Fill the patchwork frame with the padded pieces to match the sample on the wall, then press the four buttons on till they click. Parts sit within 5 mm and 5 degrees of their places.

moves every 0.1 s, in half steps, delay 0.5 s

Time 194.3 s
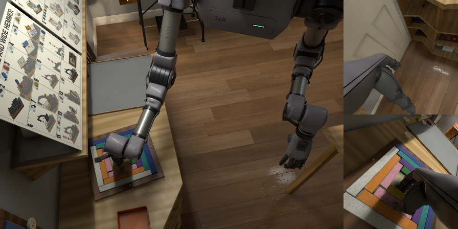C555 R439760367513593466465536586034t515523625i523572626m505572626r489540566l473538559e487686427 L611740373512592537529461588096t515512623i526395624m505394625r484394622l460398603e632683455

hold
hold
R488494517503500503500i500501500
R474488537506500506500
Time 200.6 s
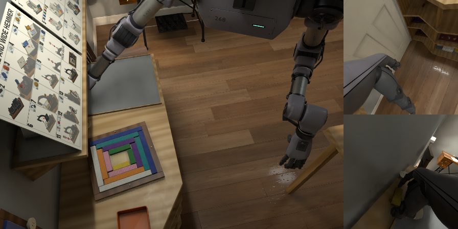C555 R359765478478597487460503592038t515510624i524583626m505544574r489540566l473538560e448673474 L611740373512592537528462588096t515512623i526395624m505394625r484394622l460398603e632683455

Rt500503500i499495500
Rt500503500i499495500
R500496500t500499500i500499500
R500476500t501504500i500496499m500500499r500500499l500500499
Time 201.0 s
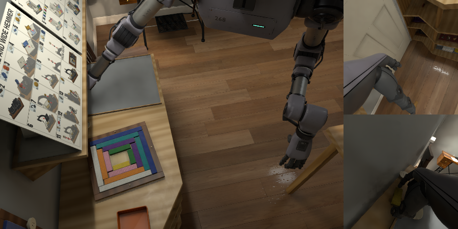C555 R359765478478597487460503592034t515512624i523579626m505544574r489540566l473538560e448673474 L611740373512592537528462588096t515512623i526395624m505394625r484394622l460398603e632683455

R504454495t501506500i500494499m500500497r500500497l500500497
R522446469500502500500t501508499i500494499
R541452440498504499500i499494499m500500497r500500497
R553470423m500500497r500500497l500500498
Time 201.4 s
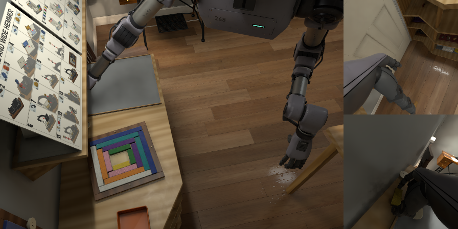C555 R359765478478597487460503592030t515514624i523575626m505544574r489540566l473538560e448673474 L611740373512592537528462588096t515512623i526395624m505394625r484394622l460398603e633683455

R558488417501504498500m500500497r500500497l500500498
R561500412501504498500m500500497r500500497l500500498
R562502410498504499500
R560502415498504499500m500500497r500501498l500501498
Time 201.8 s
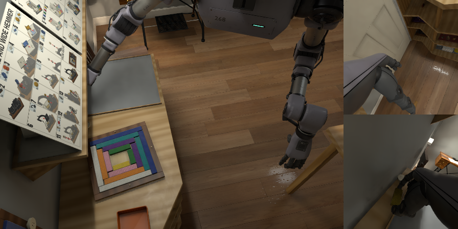C555 R362755474477596488461502592029t515515624i523575625m505544571r489540563l473538557e448668487 L611740373512592537529461588096t515512623i526395624m505394625r484394622l460398603e633683455

R558502415500504500500
R559500413500504500500
R559500413500504500500
R559502413501504498500
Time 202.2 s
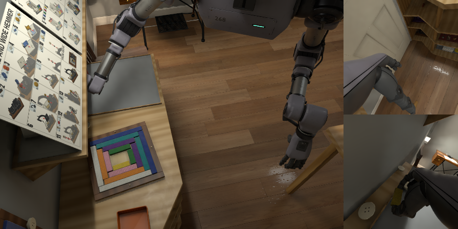C555 R375752455477597488464503593029t515515624i523575625m505544568r489540560l473538555e451670488 L611740373512592537528462588096t515512623i526395624m505394625r484394622l460398603e632683455

R559502413501504498500
R558500415500504500500
R561502413500504500500
R558502415500504500500
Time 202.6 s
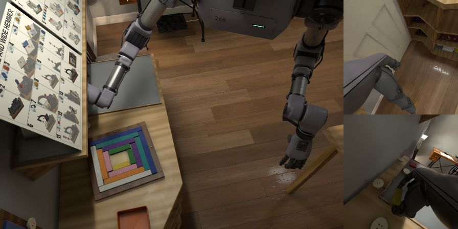C555 R388752437476596489467503594029t515515624i523575625m505544565r488541558l473539553e459679478 L611740373512592537528462588096t515512623i526395624m505394625r484394622l460398603e632683455

R556500416500504500500
R559500413498504499500
R558500415
R560500415500504500500
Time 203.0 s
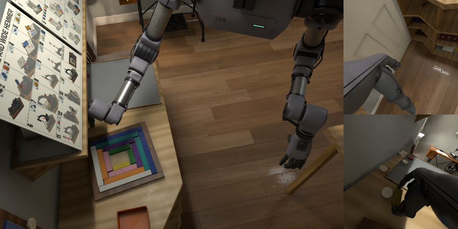C555 R402752418476597490470503595029t515515624i523575625m505544565r488541558l473539553e469687463 L611740373512592537528462588096t515512623i526395624m505394625r484394622l460398603e632683455

R559502417500504500500
R552504425500504500500
R544506435500504500500
R532508452
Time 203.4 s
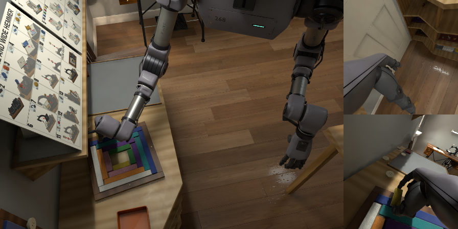C555 R415752399476597490473503596029t515515624i523575625m505544565r488541558l473539553e479689446 L611740373512592537528462588096t515512623i526395624m505394625r484394622l460398603e632683455

R522510468
R512510483
R505508491
hold
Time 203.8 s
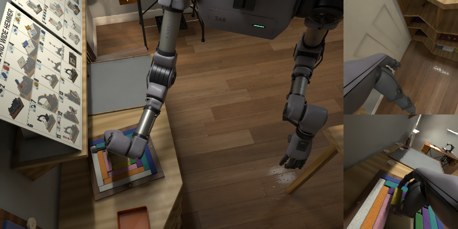C555 R427753382476597491476503597029t515515624i523575625m505544565r488541558l473539553e487687428 L611740373512592536528462588096t515512623i526395624m505394625r484394622l460398603e632683455

hold
hold
hold
hold
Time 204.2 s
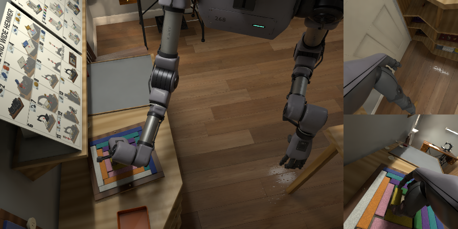C555 R431755375476597491476503597029t515515624i523575625m505544565r488541558l473539553e489684420 L611740373512592537528462588096t515512623i526395624m505394625r484394622l460398603e632683455

R500502500502500501500
R500504500504500501500
R498508499504500501500
R500514500
R500516500
R500516500
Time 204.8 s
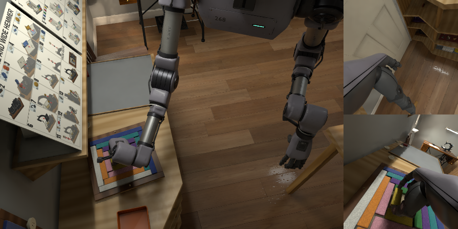C555 R431755375476597491476503597029t515515624i523575625m505544565r488541558l473539553e489683420 L611740373512592537528462588096t515512623i526395624m505394625r484394622l460398603e633683455

R496512499
R496508499t500505500i500495500r500501500
Rt500501500i500498500
Rt501499500i500499500r500499500
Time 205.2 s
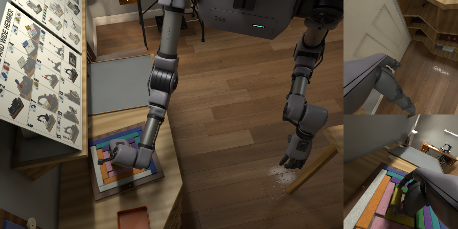C555 R431758375475597493476501597029t515515624i523575625m505544565r488541558l473539553e489682418 L611740373512592537528462588096t515512623i526395624m505394625r484394622l460398603e633683455

Rt501498500i500500499r500499500
Rt501498500
Rt501497501i500501500
Rt501495500i500502500
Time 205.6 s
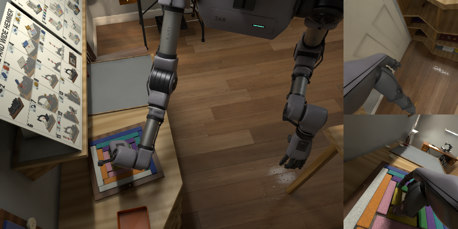C555 R431759375475597493476501597028t513516624i523575626m505544565r488541558l473539553e488681416 L611740373512592537528462588096t515512623i526395624m505394625r484394622l460398603e633683455

Rt502492500i501504500
Rt502491500
R500504500t502491501i500502500
Rt501492501
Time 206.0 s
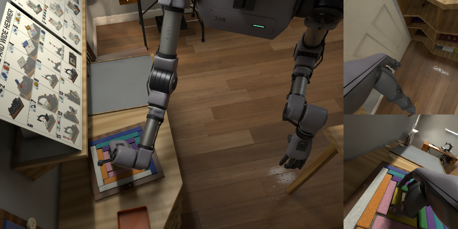C555 R431759375475597493476501597030t514515624i523577625m505544565r488541558l473539553e488681416 L611740373512592537528462588096t515512623i526395624m505394625r484394622l460398603e632683455

hold
R502502501i500499500
R502492501t499496500
R502480501t498498500
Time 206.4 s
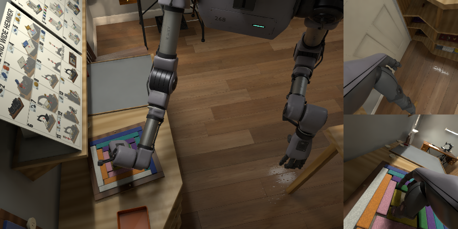C555 R431760375475597493476501597036t515511623i524581625m505544565r488541558l473539553e488681416 L611740373512592537529462588096t515512623i526395624m505394625r484394622l460398603e632683455

R500482500t499504500i500501500m500500503r500500503l500499502
Rt499506500m500500506r500499505l500499504
R500500500m500500506r500499506l500499505
Rt500503500i500501500m500500505
R499498502t500501500i500502500m500500504r500500503l500500503
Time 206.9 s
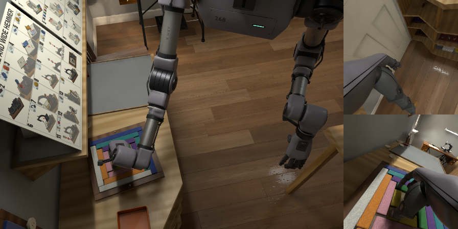C555 R431759375475597493476501597042t516505624i524580625m505544565r488541558l473539553e488681417 L611740373512592537528462588096t515512623i526395624m505394625r484394622l460398603e632683455

R492488516
R482476538
R470480566
R463490586
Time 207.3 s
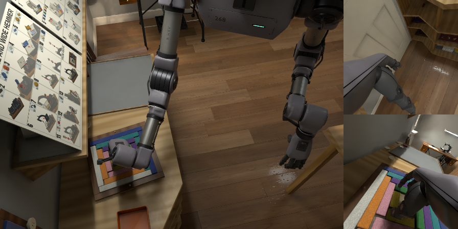C555 R431757375475597493476501597038t515509624i524581625m505543571r489540563l473538557e488682417 L611740373512592537528462588096t515512623i526395624m505394625r484394622l460398603e633683455

R457496595
R457498597500498500500
R457500597
R457500595
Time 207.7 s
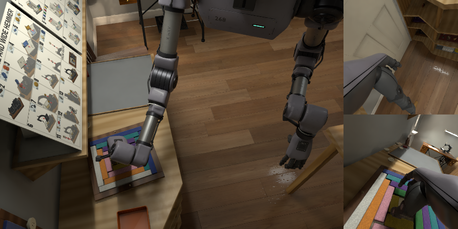C555 R428753380475597493476501597038t515510624i524583625m505543574r489540566l473538560e487686427 L611740373512592537528461588096t515512623i526395624m505394625r484394622l460398603e633683455

R456500593
R455500596498500499500
R457500597
R458500593500498500500
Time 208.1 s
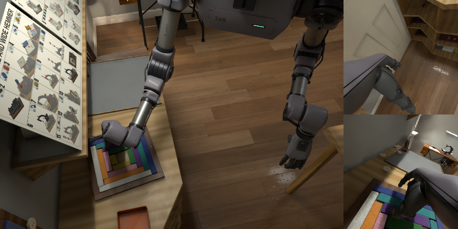C555 R419752401475597493475501597038t515510624i524583625m505543574r489540566l473538560e482690448 L611740373512592537529461588096t515512623i526395624m505394625r484394622l460398603e633683455

R458500593
R457500595
R457500597
R457498597
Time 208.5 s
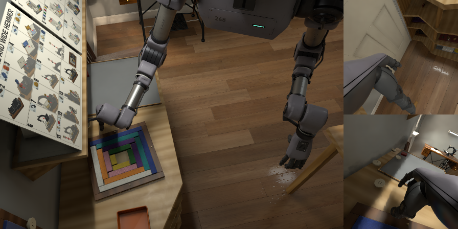C555 R410752420475597492475502597038t515510624i524583625m505543574r489540566l473538560e475689463 L611740373512592537529461588096t515512623i526395624m505394625r484394622l460398603e633683455

R458498593498498499500
R457500595
R457500595
R457498597
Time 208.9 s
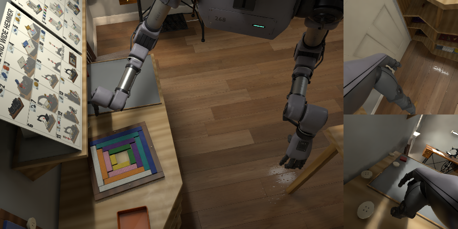C555 R401753440475597492474502597038t515510624i524583625m505543574r489540566l473538560e466682482 L611740373512592537529461588096t515512623i526395624m505394625r484394622l460398603e633683455

R457498595
R457498595
R457500595500498500500
R458500593
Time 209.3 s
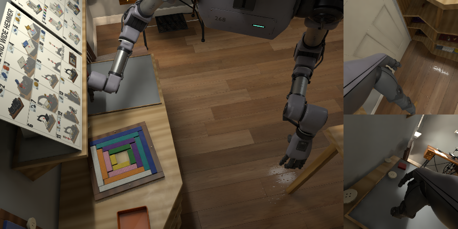C555 R391753461476597491473503596038t515510624i524583625m505543574r489540566l473538560e457669497 L611740373512592537529461588096t515512623i526395624m505394625r484394622l460398603e633683455

R463502585
R468506571500500500500
R478512556
R486512538500500500500
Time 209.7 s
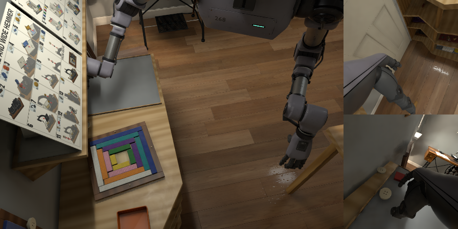C555 R382752483476597491474503596038t515510624i524583625m505543574r489540566l473538560e449656506 L611740373512592537529461588096t515512623i526395624m505394625r484394622l460398603e633683455

R493510519
R495508507
hold
hold
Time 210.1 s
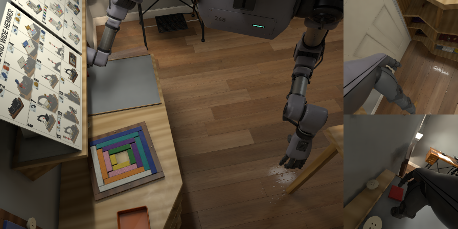C555 R373753501476597490473503596038t515510624i524583625m505543574r489540566l473538560e447652508 L611740373512592537529462588096t515512623i526395624m505394625r484394622l460398603e633683455

hold
hold
R502522501
R502542501
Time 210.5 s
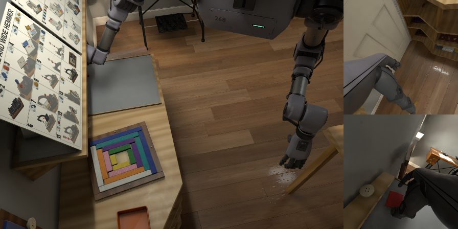C555 R371755506476597490472503596038t515510624i524583625m505543574r489540566l473538560e448654507 L611740373512592537528462588096t515512623i526395624m505394625r484394622l460398603e633683455

R505538498
R501522498
R499510502
hold
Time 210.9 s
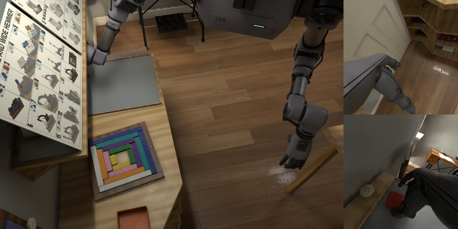C555 R371756506476597490472503596038t515510624i524583625m505543574r489540566l473538560e448655506 L611740373512592537529462588096t515512623i526395624m505394625r484394622l460398603e632683455

hold
Rt500501500i500498500
Rt500504500i499495500
hold
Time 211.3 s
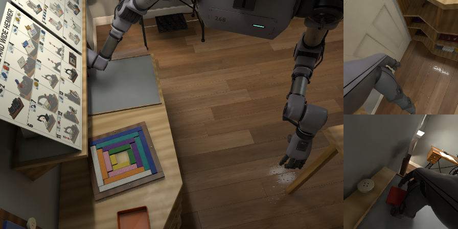C555 R371763506476597490473503596038t515510624i524583625m505543574r489540566l473538560e452663501 L611740373512592537528462588096t515512623i526395624m505394625r484394622l460398603e632683455

Ri499495500
Rt500503500i499495500
Rt500503500
R500496500t500499500i500500501
R501476498500498500500t501503500i500496500m500500499r500500499l500500499
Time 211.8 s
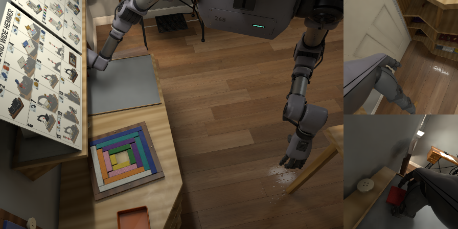C555 R371763506476597490473503596034t515512624i523580625m505543574r489540566l473538560e452664500 L611740373512592537528462588096t515512623i526395624m505394625r484394622l460398603e632683455

R503454491500496500500t501505499i500495499m500500497r500500497l500500497
R517450464500486500500t500507499i499493498
R536460430500476500500t500507499m500500497r500500497l500500497
R549478411499470497500m500500497r500500497l500500498
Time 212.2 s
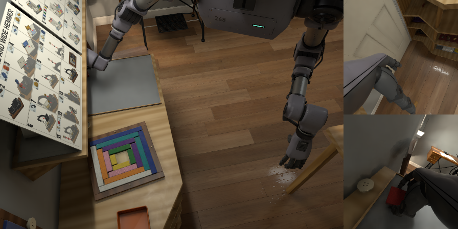C555 R371763506476597490473503596030t515514625i523576626m505543574r489540566l473538560e452664500 L611740373512592537528462588096t515512623i526395624m505394625r484394622l460398603e633683455

R549492405499466497500m500500497l500500498
R550500403500466500500m500500497r500501498l500501498
R552500402500466500500
R550500401498466499500
